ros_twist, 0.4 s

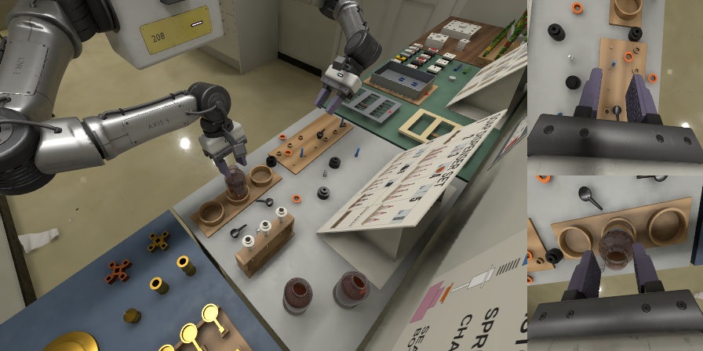R 430 -119 149, 26 0 -97, 0 -100 0, 42. L 470 201 182, -5 -70 -71, -100 7 0, 32. Base. Camera 789 -329 608, -47 41 -78, 69 73 -3

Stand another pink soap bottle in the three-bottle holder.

right_twist: {linear: {x: 0.138, y: -0.041, z: 0.076}, angular: {x: 0.00, y: 0.00, z: 0.00}}
right_gripper: {position: 0.047}
left_twist: {linear: {x: 0.000, y: 0.000, z: 0.000}, angular: {x: 0.00, y: 0.00, z: 0.00}}
left_gripper: {position: 0.032}
cmd_vel: {linear: {x: 0.000, y: 0.000}, angular: {z: 0.000}}
